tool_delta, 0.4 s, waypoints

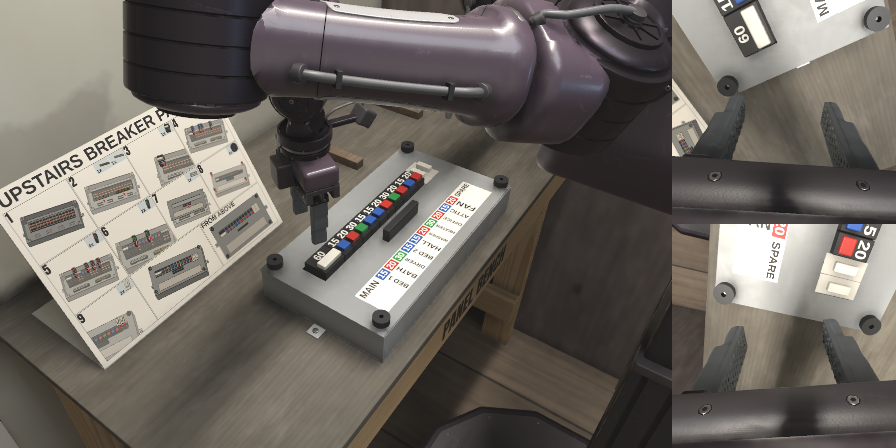R 232 543 933, 0 100 0, -95 0 31, 60. L -44 540 639, 0 100 1, 41 1 -91, 60. Base. Camera 1572, -1 65 76, 100 1 0

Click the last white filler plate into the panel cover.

done
